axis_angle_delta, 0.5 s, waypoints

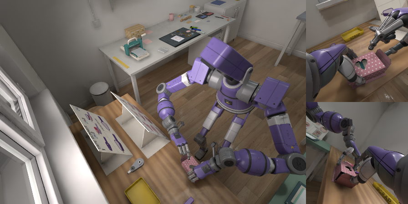R 494 -19 76, 35 62 -70, 34 62 71, 34, tips 15 12 124, 15 80 125, 6 44 74, -10 41 66. L 522 63 41, -8 -28 -96, -94 33 -2, 71, tips 15 -2 125, 21 -89 125, 4 -89 125, -13 -89 122. Base. Camera 896 188 1001, -47 -50 -73, -66 74 -9

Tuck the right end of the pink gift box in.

right position: 0.9 2.6 1.3; rotation: 0.76 -0.18 0.62 0.1; gripper: 3.3; thumb: 0.0 0.2 0.0; index: 0.0 0.0 0.1; middle: 0.0 -0.1 0.1; ring: 0.0 0.0 0.0
left position: 0.0 0.0 -0.1; gripper: 5.6; thumb: 0.0 -1.4 0.0; index: 0.0 0.7 0.0; middle: 0.0 0.4 0.0; ring: 0.0 0.2 0.0
base: 0.0 0.0 0.0
